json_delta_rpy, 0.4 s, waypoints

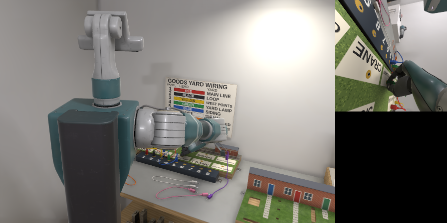R 630 -234 47, 44 56 -70, -71 70 11, 0, tips 13 39 124, 15 60 126, 6 45 63, -10 43 56, -22 42 51. Camera -616 -199 675, 95 4 -30, 5 -100 2

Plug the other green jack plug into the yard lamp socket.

{"arm": {"position": {"x": 1.8, "y": -0.3, "z": -1.9}, "rotation": {"roll": -0.4, "pitch": 0.1, "yaw": -0.1}, "grip": 0.03, "thumb": {"thumb_x": -0.3, "thumb_y": -3.2, "thumb_z": 0.0}, "index": {"index_x": -0.2, "index_y": 3.1, "index_z": -0.2}, "middle": {"middle_x": -0.1, "middle_y": 0.0, "middle_z": 0.0}, "ring": {"ring_x": -0.1, "ring_y": 0.2, "ring_z": -0.2}, "little": {"little_x": 0.3, "little_y": 0.0, "little_z": 0.0}}}
